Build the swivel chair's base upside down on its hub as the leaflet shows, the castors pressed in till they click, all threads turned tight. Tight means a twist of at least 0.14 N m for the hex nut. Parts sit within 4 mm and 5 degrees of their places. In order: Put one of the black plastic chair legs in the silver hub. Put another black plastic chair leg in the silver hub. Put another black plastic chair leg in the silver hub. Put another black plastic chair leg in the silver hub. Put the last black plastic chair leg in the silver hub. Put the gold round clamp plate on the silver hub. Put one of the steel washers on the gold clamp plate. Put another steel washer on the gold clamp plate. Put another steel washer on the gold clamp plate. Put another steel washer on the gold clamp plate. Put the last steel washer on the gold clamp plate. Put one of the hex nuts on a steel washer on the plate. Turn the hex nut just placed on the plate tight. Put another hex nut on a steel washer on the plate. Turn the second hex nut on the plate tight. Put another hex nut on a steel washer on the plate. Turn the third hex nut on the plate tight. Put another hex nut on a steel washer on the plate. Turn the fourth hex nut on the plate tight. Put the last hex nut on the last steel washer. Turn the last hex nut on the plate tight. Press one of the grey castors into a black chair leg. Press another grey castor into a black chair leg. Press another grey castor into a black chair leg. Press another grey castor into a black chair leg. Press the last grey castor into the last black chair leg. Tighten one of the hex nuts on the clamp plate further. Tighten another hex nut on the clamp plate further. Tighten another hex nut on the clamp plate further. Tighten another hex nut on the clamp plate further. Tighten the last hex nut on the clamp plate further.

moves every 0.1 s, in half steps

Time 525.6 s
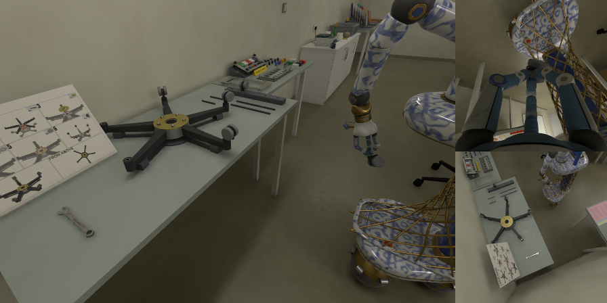C534 R647642452532592477595468502005t500489646i512506646m494504644e630508442

R457462489494464517500t501510495
R457460486496464516500t501510495
R460460483496466516500t501510495
R460460483496466516500t501510495
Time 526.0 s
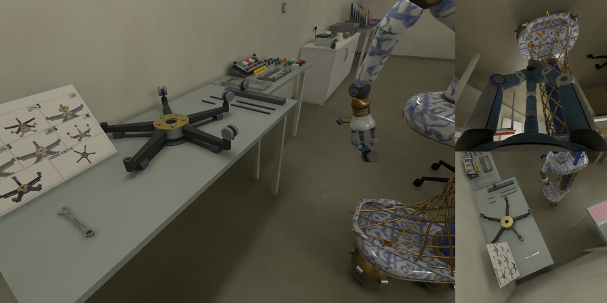C534 R638634450526595482594480527005t500489646i512506646m494504644e635498438

R462458482496464516500t501510495
R462456479497464514500t501510495
R463456478497464514500t501510495
R463456478499464513500t501510495
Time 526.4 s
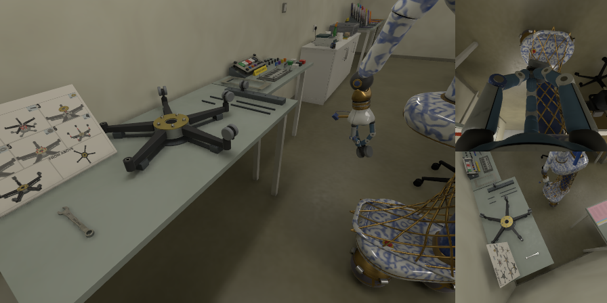C534 R631626446520597486587489549005t500489646i512506646m494504644e640489434

R464456476499466513500t501510495
R466454475499466513500t501510495
R467454473500466511500t501510495
R469454472502468510500t501510495
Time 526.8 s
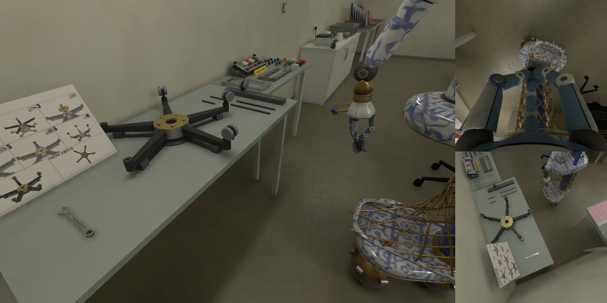C534 R623617441514598490572497569005t500489646i512506646m494504644e647482429

R469454472502468510500t501510495
R470454471502468510500t501510495
R473454471501470510500t501510495
R473456471500470508500t501510495
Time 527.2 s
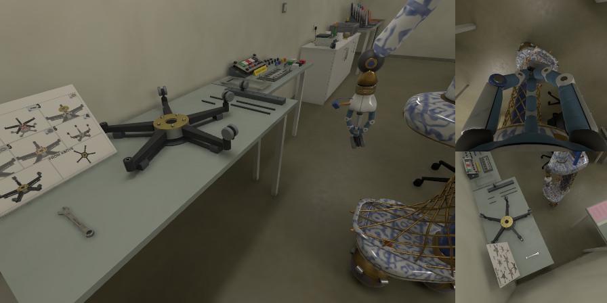C534 R616606434508600494552501585005t500489646i512506646m494504644e654476425

R474456472501472507500t501510495
R476456471503472508500t501510495
R477458469504474507500t501510495
R480460472503476506500t501510495
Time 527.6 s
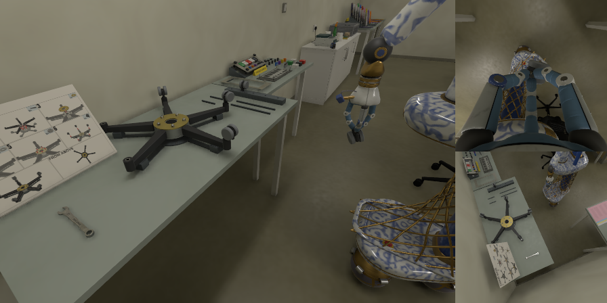C534 R611597428504600498534501594005t500489646i512506646m494504644e660472422

R479462473503476506500t501510495
R481464473503478506500t501510495
R484468476503482506500t501510495m502499499
R491480486501488501500t501510495
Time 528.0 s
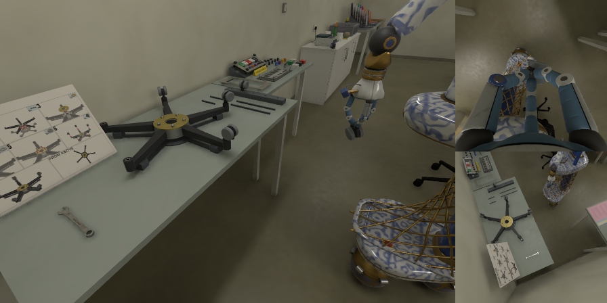C534 R607590423500600500520500598004t500489646i512506646m494504644e665469420

R499492496500496500500t501510495
R500500500t501510495m501499499
Rt501510495
Rt501510494
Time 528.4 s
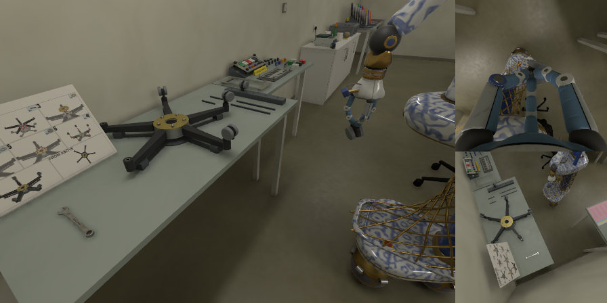C534 R607590423500600500519500598004t500489646i512506646m494504644e665469420

Rt501510494
Rt501510495 E492498
Rt501510495 E472495
Rt501510495 E442490
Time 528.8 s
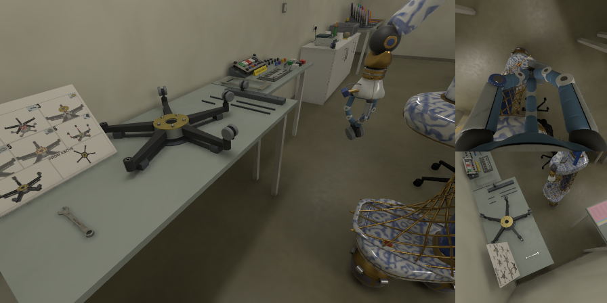C534 R607590423500600500519500598005t500489646i512506646m494504644e665469420

Rt501510495 E409485
Rt501510495 E380481
Rt501510495 E357477
Rt501510495 E344475
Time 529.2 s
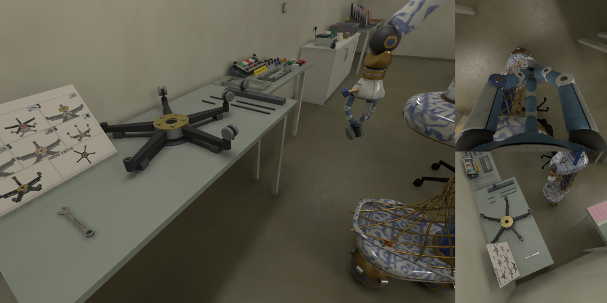C534 R607590423500600500519500598005t500489646i512506646m494504644e665469420

Rt501510495 E341475
Rt501510495 E348476
Rt501510495 E364479
Rt501510495 E390483
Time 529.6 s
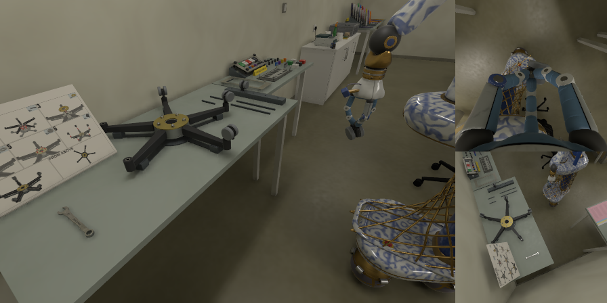C534 R607590423500600500519500598005t500489646i512506646m494504644e665469420

Rt501510495 E423488
Rt501510495
Rt501510495
Rt501510495
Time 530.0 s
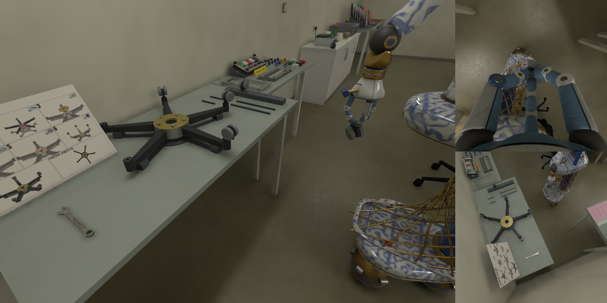C534 R607590423500600500519500598005t500489646i512506646m494504644e665469420

Rt501510495
Rt501510495
Rt501510495
Rt501510495
Rt501510495
Rt501510495 B503504500
Rt501510495 B508508500
Rt501510495 B513514500
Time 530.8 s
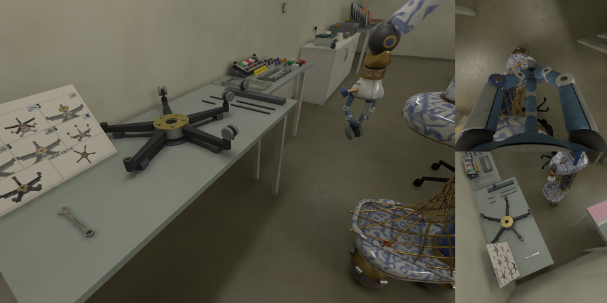C534 R606590422500600500519500598005t500489646i512506646m494504644e663469419

Rt501510495 B517518500
Rt501510495 B522523500
Rt501510495 B526528500
Rt501510495 B530532500
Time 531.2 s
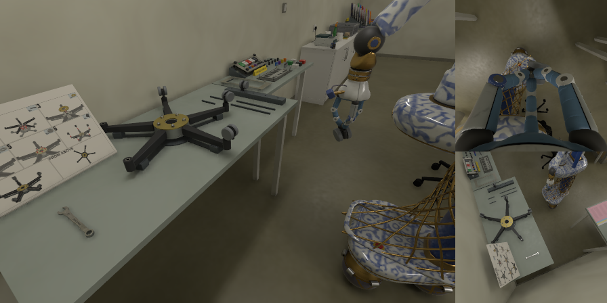C534 R593590420500600500519500598005t500489646i512506646m494504644e650469417

Rt501510495 B533536500
Rt501510495 B537539501
Rt501510495 B540543500
Rt501510495 B543546500
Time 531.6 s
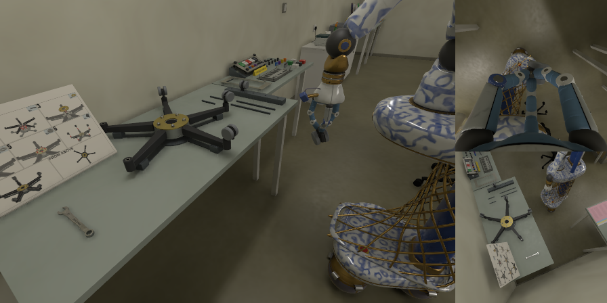C534 R571590415500600500519500598005t500489646i512506646m494504644e629469412

Rt501510495 B545548500
Rt501510495 B547550501
Rt501510495 B548552500
Rt501510495 B549553500
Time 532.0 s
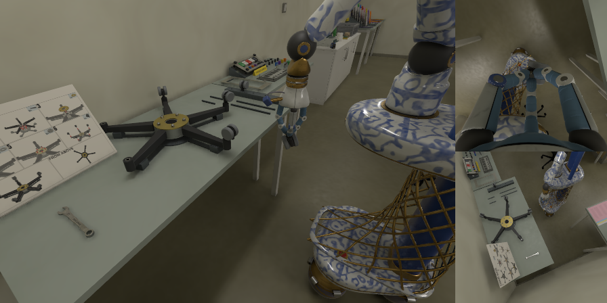C534 R543590409500600500519500598005t500489646i512506646m494504644e600469407

Rt501510495 B549553500
Rt501510495 B550553501
Rt501510495 B550553500
Rt501510495 B549552500
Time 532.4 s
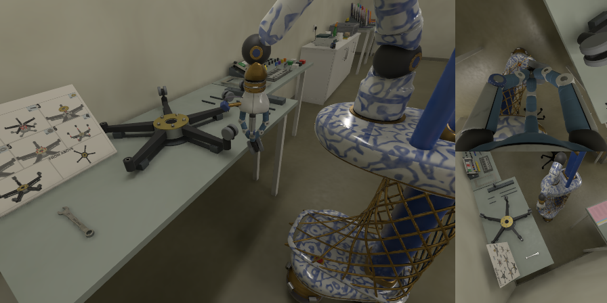C534 R512590403500600500519500598005t500489646i512506646m494504644e570469400

Rt501510495 B547550500
Rt501510495 B545548501
Rt501510495 B543546501
Rt501510495 B541544500
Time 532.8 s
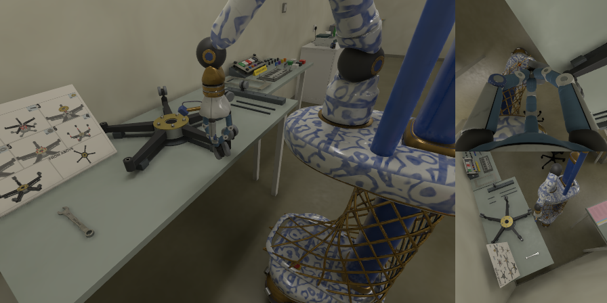C534 R485590397500600500519500598005t500489646i512506646m494504644e543469395

Rt501510495 B538541500
Rt501510495 B534537500
Rt501510495 B531533500
Rt501510495 B527529500
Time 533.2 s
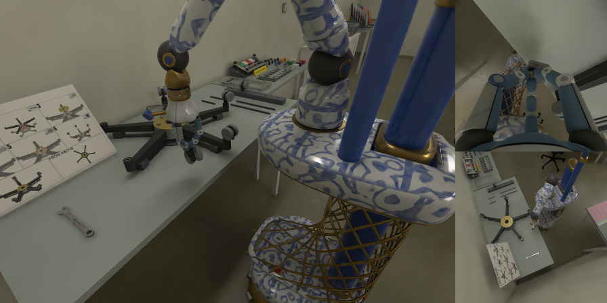C534 R466590393500600500519500598005t500489646i512506646m494504644e522469390

Rt501510495 B523525500
Rt501510495 B518520500
Rt501510495 B514515500
Rt501510495 B509510500
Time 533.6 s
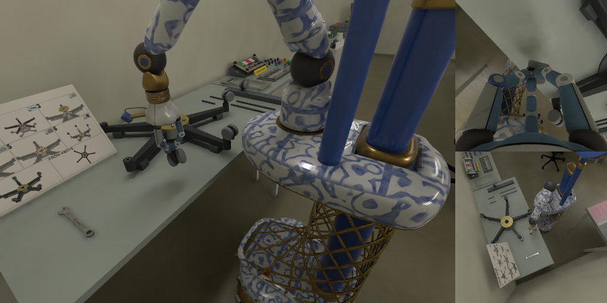C534 R452590390500600500519500598005t500489646i512506646m494504644e510469388

Rt501510495 B505504500
Rt501510495
Rt501510495
Rt501510495
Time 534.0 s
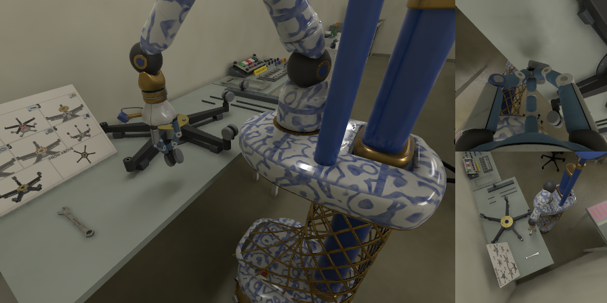C534 R450590390500600500519500598005t500489646i512506646m494504644e508469388

Rt501510495
Rt501510495
Rt501510495
Rt501510495
Rt501510495
Rt501510495
Rt501510495
R500504500503494498500t501510495
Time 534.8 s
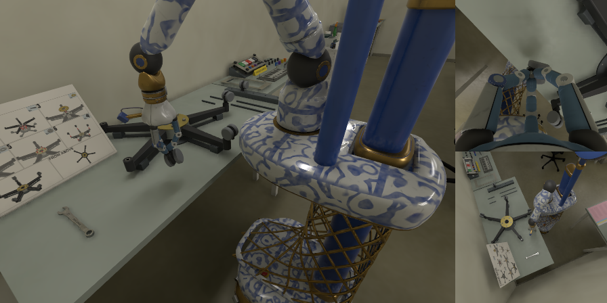C534 R450590390500600500519500598005t500489646i512506646m494504644e508469388

R500518497514480488500t501510495
R501532494522466479500t501510495
R500538493525460477500t501510495
R501536492527458476500t501510495
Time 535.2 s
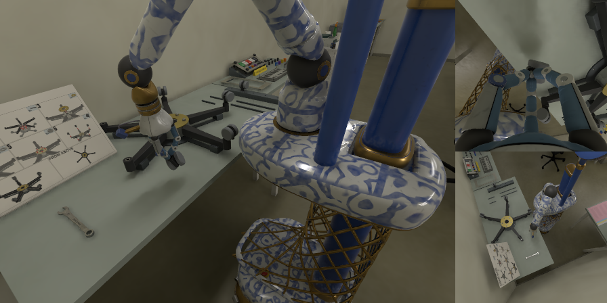C534 R451596390511598514497486599005t500489646i512506646m494504644e502476381

R501534492527458476500t501510495
R501534492527458476500t501510495
R503534493527458476500t501510495
R504532492525458477500t501510495
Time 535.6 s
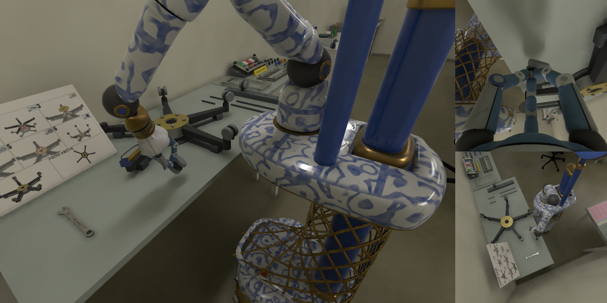C534 R451603389520591537464471589005t500489646i512506646m494504644e496487370

R504530492525458477500t501510495
R503530493528460478500t501510495
R503528493528460478500t501510495
R504526492527458476500t501510495
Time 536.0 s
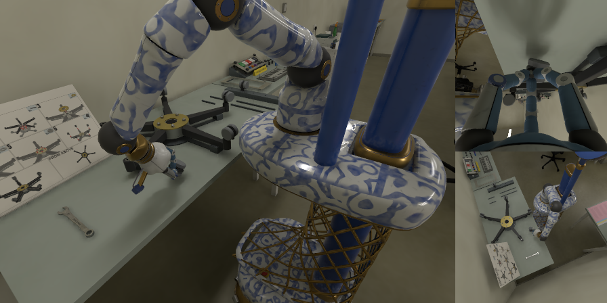C534 R452608388520580557438465570005t500489646i512506646m494504644e494500359

R504524492525458477500t501510495
R504522492525458477500t501510495
R505520494527458476500t501510495
R505518494527458476500t501510495
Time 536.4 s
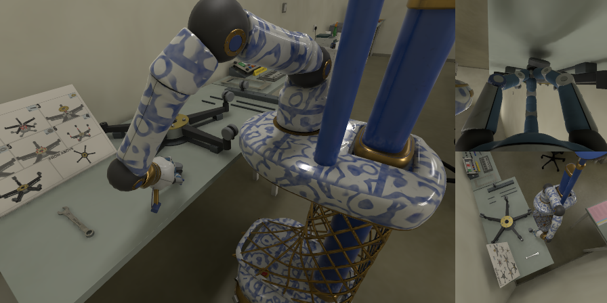C534 R453613387512564576415468541005t500489646i512505646m494504644e496511350

R505516494527458476500t501510495
R505510494523464481500t501510495
R505504497515478490500t501510495
Rt501510495
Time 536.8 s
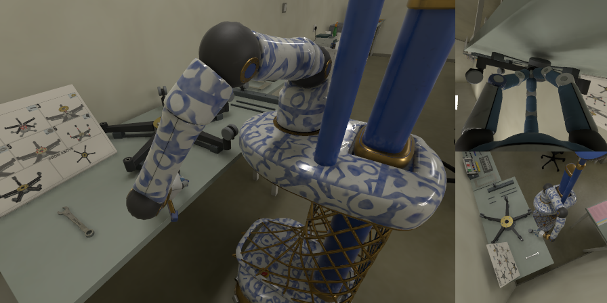C534 R453615386498548588403478510005t500489646i512505646m494504644e500518344

Rt501510495m500499500
Rt501510495i487489491
Rt501510495
Rt501510495
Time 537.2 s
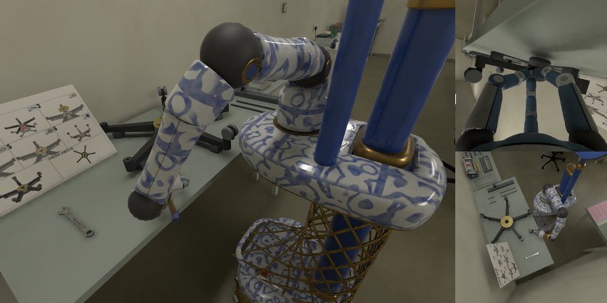C534 R453615386497548588403478509005t500489646i512505646m494504644e500518344

R501500502t501510495
Rt501510495m501499499
Rt501510495
Rt501510495
Rt501510495
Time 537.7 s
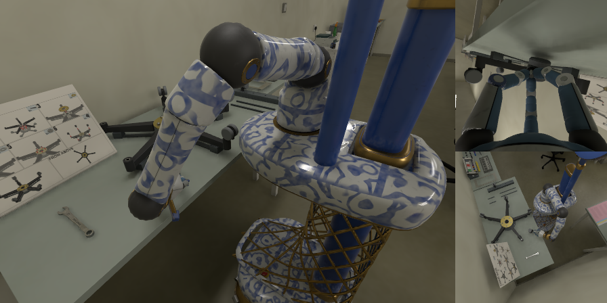C534 R453616386497548588403478509005t500489646i512505646m494503643e500518344

Rt501510495
R500502500t501510495
R500506500t501510495
R500508500t501510495
R500508500t501510495
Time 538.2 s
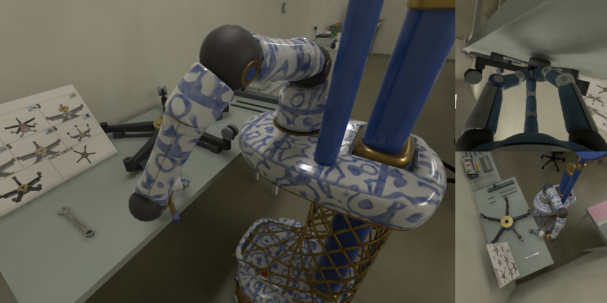C534 R453616386498548588403478510004t500489646i512505646m494503643e500519344

R501508502t501510495
R501508502t501510495
R500508500t501510495
R500508500t501510495
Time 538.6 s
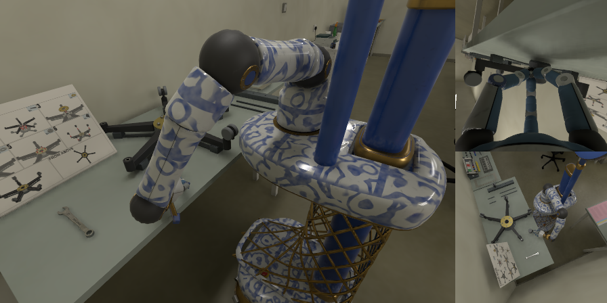C534 R454618387498548588403478510004t500489646i512505646m494503643e500521343

R500506500t501510495
R500504500t501510495
Rt501510495m500500501
Rt501508496i490491493m498501502
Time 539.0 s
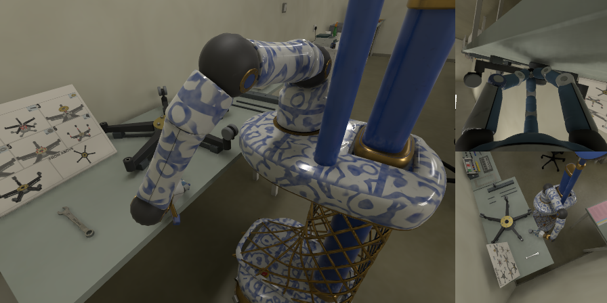C534 R454620386498548588403478510005t500489646i512505646m494503644e499521343

Rt501507496i491492494m497502502
Rt501508496
Rt501507496i490492494m499501500
Rt500503499i495496498m501500500
Rt500499500i500499500
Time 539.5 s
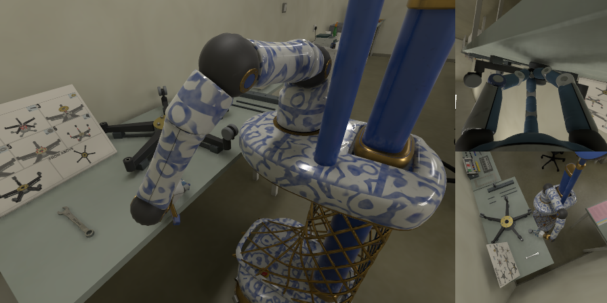C534 R454620386498548588403478510007t500489646i512506647m492505645e499521343

Rt500499500i501500500m500500499
Rt500498500i502501500m498500500
Ri502501499m497501500
Rt500496499i503502499m496502500
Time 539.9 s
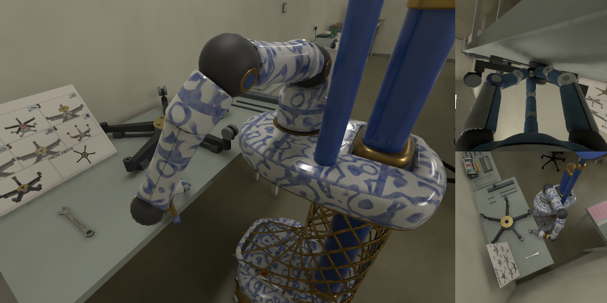C534 R454620386498548588403478510011t500486647i515507646m490505645e499521343

Rt500492500i506504500m492505501
Ri504504500m492505501
Rm493504502
Ri500501500m497502501
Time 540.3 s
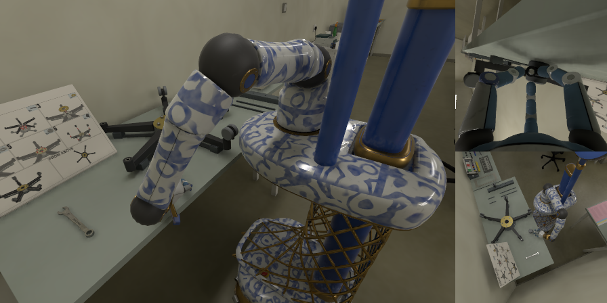C534 R454620386498548588403478510026t500479647i519511646m482510646e499521343

R499500498t500497500i502501500m496502501
R501496494t500499500i501500500m498501500
R501492487t500495500i504502500m495503500
R501488480t500499500i501501500m499501500
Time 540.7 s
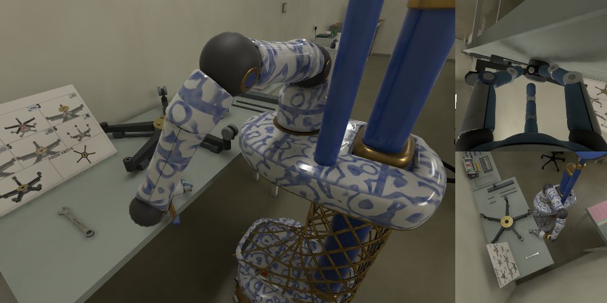C534 R454619385498548588403478510031t500476647i520511646m480512646e500521343

R500484476t500494500i505503500m495503500
R502480474
R502484482
hold
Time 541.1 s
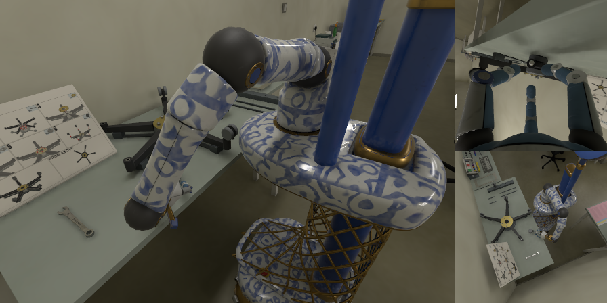C534 R454615380497548588403477509042t500471647i525514646m475514646e501519342

hold
R500500500
Rt500499500i501501500m499501500
R500488500499500498500t500493500i506504500m494504500
R500474500497498495500t500489500i510506500m490506500
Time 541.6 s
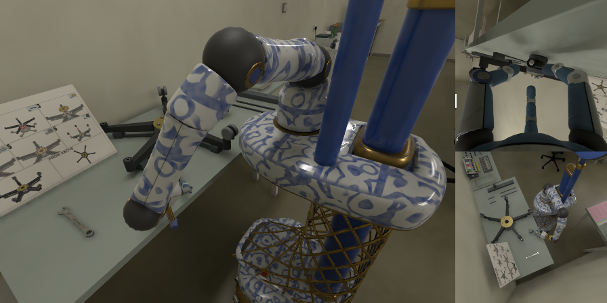C534 R454615380498548588403478510046t500469647i527515646m473516646e501519343

R501470504490490483500
R500476510483482468500
R498482514478474459500
R497486517475468454500
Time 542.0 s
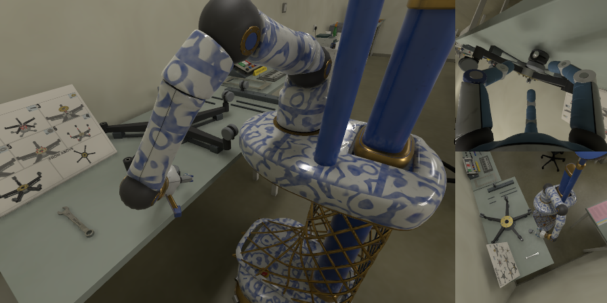C534 R453610381498558582400498499065t500459647i535520646m465520646e500507348

R495486518472464454500
R494486519472462456500
R495488521473460458500
R497490520472458461500
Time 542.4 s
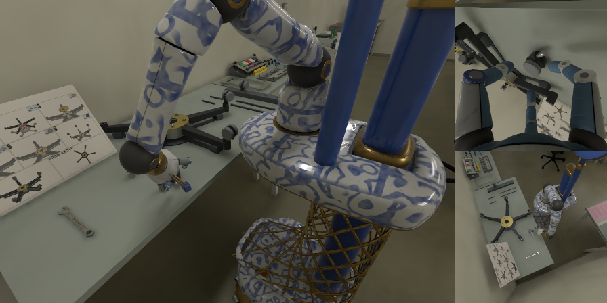C534 R452608384498572570407524473065t500459647i535520646m465521646e496494361

R496490522471456462500
R496490522472454464500
R495490521473452468500
R495490521472450471500
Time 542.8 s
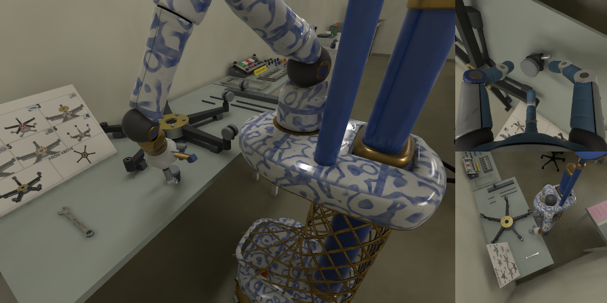C534 R451606389499586551434537435065t500459647i535521646m465521646e495485377

R496490522472448474500
R495492523472448474500
R496492522471446476500
R493492522472444481500
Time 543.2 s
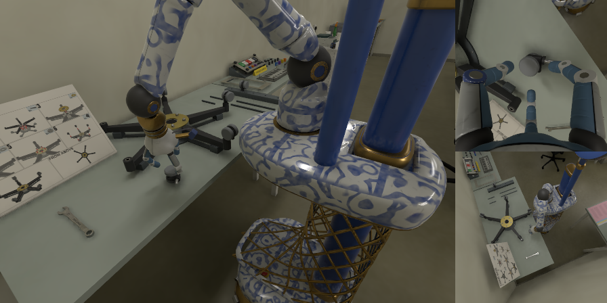C534 R450604393500595532470530409065t500459647i535521646m465521646e494479394

R496494522470444485500
R496494522471444486500
R495496523470442489500
R495498523471442494500
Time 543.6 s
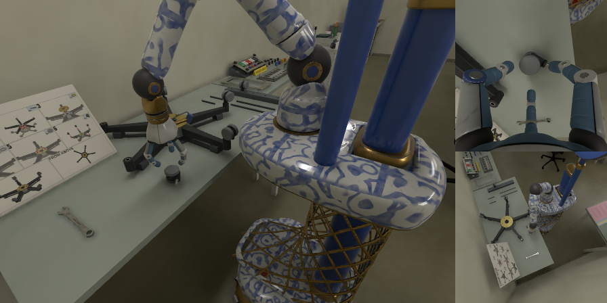C534 R449603397501599511512511401065t500459647i535521646m465521646e495477412

R495500521473446497500
R497504517476454497500
R499512508483468500500
R501520504490484500500
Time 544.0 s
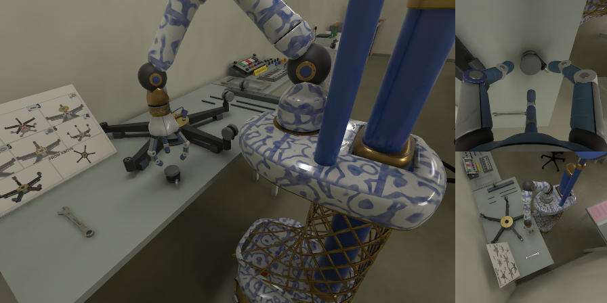C534 R448604399501600495542495409065t500459647i535521646m465521646e495479427

R501518502497494500500
R500508500
hold
hold
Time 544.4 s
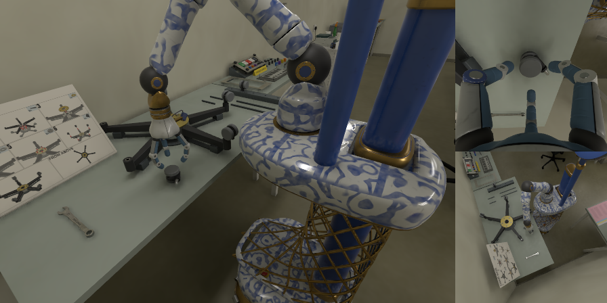C534 R448606400502600493546493412065t500459647i535521646m465521646e494481428

R498516497
R497530495
R497538495500498500500
R498536497t500503500i498499500m502499500
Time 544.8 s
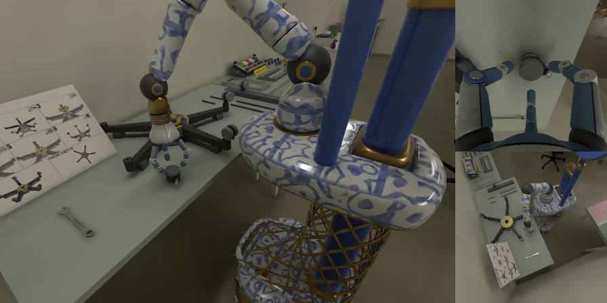C534 R448611399502600493547493412065t500459647i535521646m465521646e491484427

R500534497i497498500m503498500
R500528497t500508498i490494498m510494498
R502516499t500501500i499500500m501499500
R500506500t500507498i493496498m507496498
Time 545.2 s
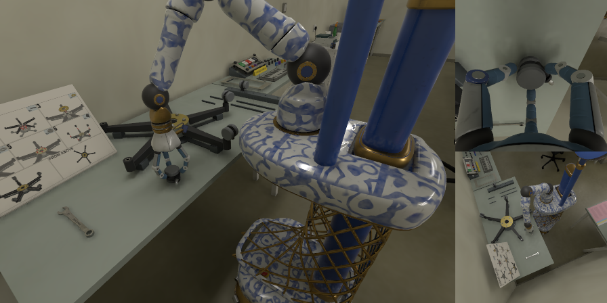C534 R448617398502600493547493412052t500465646i529517645m471517646e487488426

Rt500498501i503501501m497502501
Rt500501501i499499501m501499501
Rt500502501i498499501m502499501
Rt500504500
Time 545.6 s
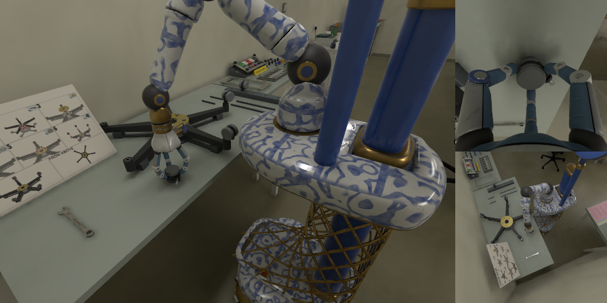C534 R448618398502600493547493412051t500466647i529517646m471517647e487488426

Rt500505500i496498500m504498500
Rt500501500i499500500m501499500
Rt500507498i491495497m509494497
Rt500513495i484490493m517490493
Rt500517494i479488491m522487490
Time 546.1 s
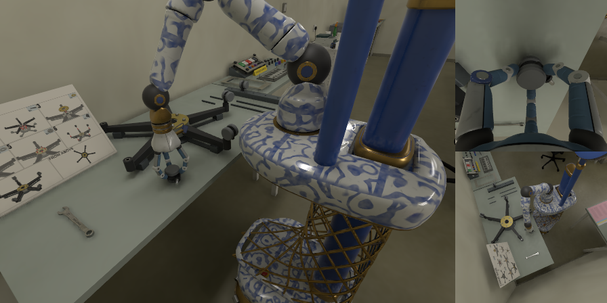C534 R448618398502600493547493412046t500469646i527515646m472516647e487488426

Rt500516494
hold
hold
R500484500
R500466500
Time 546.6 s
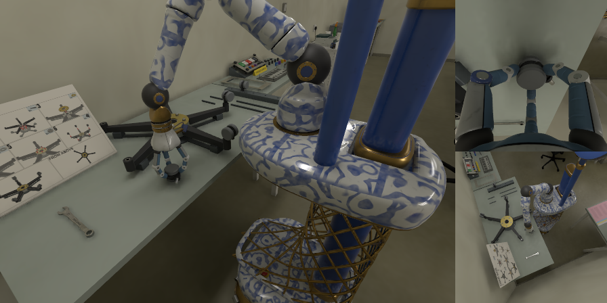C534 R448616398502600493547493412046t500470646i526515646m473516647e488487427

R500454500
R500452500
R500458500
R501468502
